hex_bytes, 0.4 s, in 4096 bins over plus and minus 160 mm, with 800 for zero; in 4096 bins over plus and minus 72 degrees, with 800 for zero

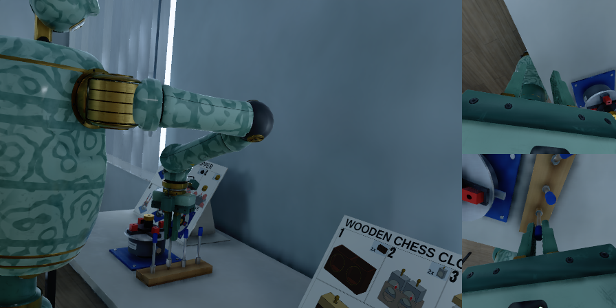R -126 407 1236, 0 100 0, 94 0 -34, 11. L -499 332 1500, 0 100 0, 100 0 2, 42. Base. Camera 528, 1 13 99, 100 -10 0

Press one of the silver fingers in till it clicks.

8E56D24B27FA7FD74FFFF8008008008008008009EF800800800
